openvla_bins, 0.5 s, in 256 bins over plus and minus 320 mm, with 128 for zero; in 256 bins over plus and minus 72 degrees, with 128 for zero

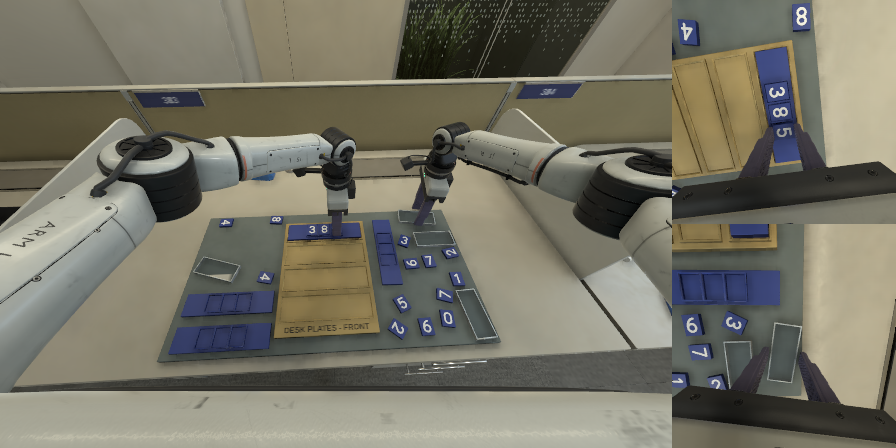R 258 -32 705, 0 61 79, 11 -79 61, 55. L 1 3 656, 0 62 79, -4 -79 62, 37. Base. Head 0 52. Camera 573, 0 -61 -79

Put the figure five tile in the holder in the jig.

129 130 130 128 128 128 79 127 129 130 128 128 128 98 128 128 128 128 128
